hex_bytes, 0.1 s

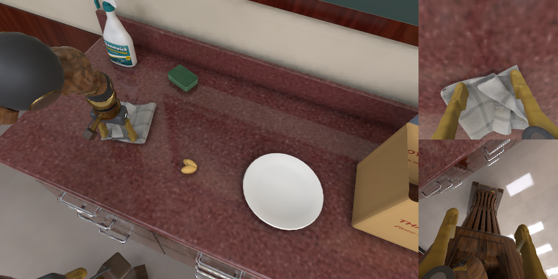R -148 431 -22, 0 100 -1, 39 -1 -92, 100. L -239 677 435, 1 100 1, -99 0 14, 76. Camera 1574, 5 85 53, 100 -6 0

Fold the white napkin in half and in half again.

8008008008008008000007F580980D80E7FF8002C2
